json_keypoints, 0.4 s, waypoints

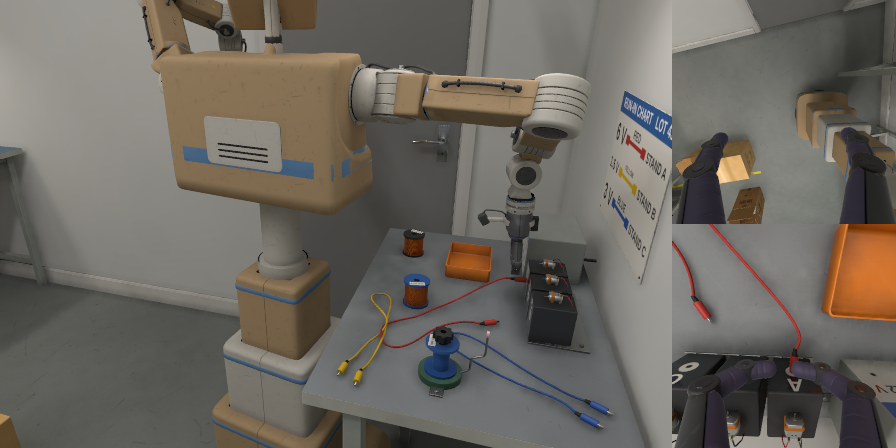R 160 -531 75, 1 -4 -100, 98 18 1, 15, tips 0 -16 129, 0 15 130. L 342 376 323, 0 0 -100, 0 -100 0, 126, tips 0 75 146, 0 -74 147. Base. Camera -893 -613 604, 82 42 -39, 45 -89 -1
{"right": {"points": [158.1, -526.2, 195.3, 142.7, -534.5, 75.3, 176.9, -528.4, 75.5], "thumb": [0.0, -16.1, 129.0], "index": [0.0, 15.2, 130.1]}, "left": {"points": [342.2, 375.6, 442.8, 341.9, 302.6, 322.7, 342.1, 448.7, 322.8], "thumb": [0.0, 74.6, 146.0], "index": [0.0, -74.1, 146.5]}, "base": [0.0, 0.0, 0.000]}

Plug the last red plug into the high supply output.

{"right": {"points": [55.4, -505.5, 192.9, 43.9, -521.2, 73.1, 75.0, -501.6, 73.2], "thumb": [0.0, -17.0, 129.9], "index": [0.0, 15.7, 130.1]}, "left": {"points": [341.3, 375.8, 443.4, 341.2, 302.7, 323.4, 341.4, 448.8, 323.4]}, "base": [0.1, 0.1, 0.000]}
